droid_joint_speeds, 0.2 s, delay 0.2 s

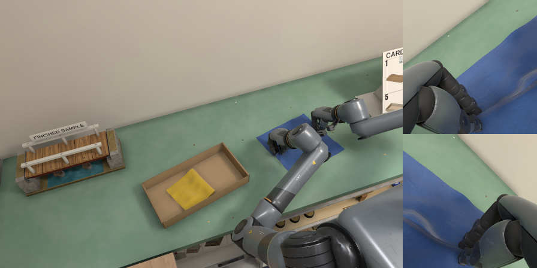R joints 72 80 -100 123 32 -44 84, 555 -208 25, -1 0 -100, 99 10 -1, 0, tips 16 36 125, 24 50 125, 6 53 126, -13 48 121. L joints 32 13 -53 103 -1 -95 68, 535 -32 24, 0 0 -100, -99 -11 0, 0, tips 16 -35 125, 24 -50 125, 6 -50 126, -13 -47 120. Torso joints 657. Camera -50 464 1027, 60 -19 -77, -38 -92 -7

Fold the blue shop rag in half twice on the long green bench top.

[0.15, 0.10, 0.05, 0.16, 0.25, -0.16, -0.14, 1.00, 0.000, 0.000, 0.000, 0.000, 0.000, 0.000, 0.000, 0.000, 0.000, 0.000, 0.000, 0.000, 0.06, -0.05, 0.09, 0.12, 0.06, -0.21, -0.07, 1.00, 0.000, 0.000, 0.000, 0.000, 0.000, 0.000, 0.000, 0.000, 0.000, 0.000, 0.000, 0.000, 0.000]
